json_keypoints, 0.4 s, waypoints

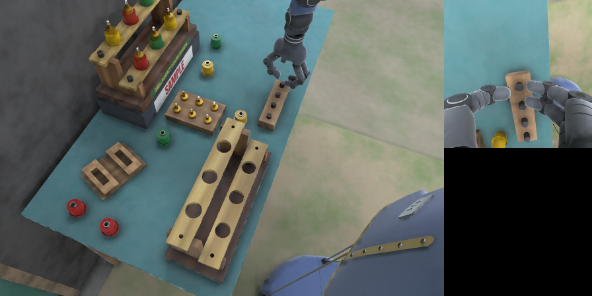R 658 -377 69, 0 1 -100, -99 -15 0, 25, tips 0 -25 158, 15 23 160, -15 23 160. Base. Camera 289 363 944, 33 -38 -86, -73 -68 2
{"arm": {"points": [658.7, -377.5, 188.9, 680.7, -373.3, 68.8, 635.8, -380.3, 68.9], "thumb": [0.0, -24.6, 158.4], "index": [15.2, 23.4, 160.2], "middle": [-15.2, 23.2, 159.7]}, "base": [0.0, 0.0, 0.000]}

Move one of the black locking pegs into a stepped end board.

{"arm": {"points": [655.5, -371.6, 158.4, 678.0, -368.3, 38.4, 632.9, -374.8, 38.4], "thumb": [0.0, -24.5, 158.5], "index": [15.2, 23.7, 159.4], "middle": [-15.2, 23.5, 159.7]}}
